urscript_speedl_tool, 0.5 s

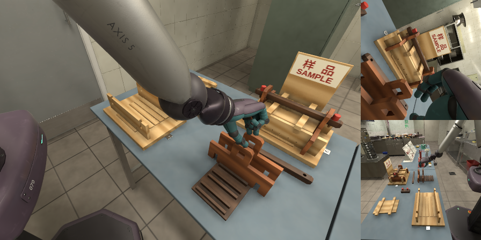R 168 313 287, 50 85 -17, 61 -21 76, 27, tips 15 26 124, 24 67 125, 6 68 125, -10 40 66, -22 39 59. Base. Camera 487, 0 67 74, 100 0 0

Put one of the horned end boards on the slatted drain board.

speedl(in_tool([0.041, -0.022, 0.072, 0.00, 0.00, 0.00]), a=5)
rq_move(225)
set_thumb([0.001, 0.018, 0.000])
set_index([0.000, -0.017, 0.000])
set_middle([0.000, -0.018, 0.000])
set_ring([0.000, 0.000, 0.000])
set_little([0.000, 0.000, 0.000])
set_base([0.000, 0.000, 0.000])
